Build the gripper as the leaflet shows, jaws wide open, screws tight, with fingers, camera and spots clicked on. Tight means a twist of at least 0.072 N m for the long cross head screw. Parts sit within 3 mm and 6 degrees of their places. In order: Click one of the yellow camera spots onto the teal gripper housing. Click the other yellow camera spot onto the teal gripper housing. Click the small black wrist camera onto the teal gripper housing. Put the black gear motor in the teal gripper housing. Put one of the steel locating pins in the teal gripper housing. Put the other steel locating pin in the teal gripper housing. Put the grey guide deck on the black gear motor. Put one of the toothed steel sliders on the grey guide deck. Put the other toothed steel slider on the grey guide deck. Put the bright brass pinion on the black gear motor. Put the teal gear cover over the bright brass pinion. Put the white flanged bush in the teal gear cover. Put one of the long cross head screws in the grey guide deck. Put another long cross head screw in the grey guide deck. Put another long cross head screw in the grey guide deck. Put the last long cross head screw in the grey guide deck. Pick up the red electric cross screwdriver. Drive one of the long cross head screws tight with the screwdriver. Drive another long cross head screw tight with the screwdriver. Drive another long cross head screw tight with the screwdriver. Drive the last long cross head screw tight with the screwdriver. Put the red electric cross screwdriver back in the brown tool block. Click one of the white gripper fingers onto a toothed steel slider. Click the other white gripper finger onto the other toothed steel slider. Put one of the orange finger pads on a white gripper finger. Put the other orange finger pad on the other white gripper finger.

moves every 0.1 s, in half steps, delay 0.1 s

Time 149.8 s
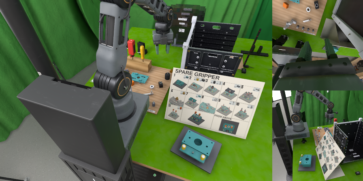C545 R523633452500600493600501504042e481539397

R505600550508494500500
R504608538506496500500
R505612526504496501500
R503614520
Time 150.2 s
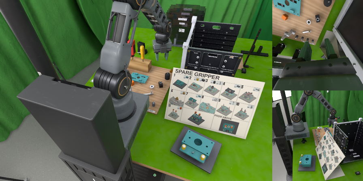C545 R524655464499600498600501510042e489546412

R502614516504498499500
R501614512
R502612508502498499500
R502610506
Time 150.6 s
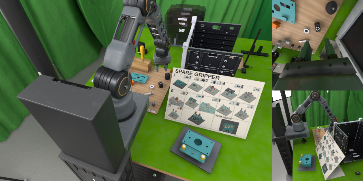C545 R524679467499600499599501511042e497558424

R501602502
R499586502
R500552500
hold
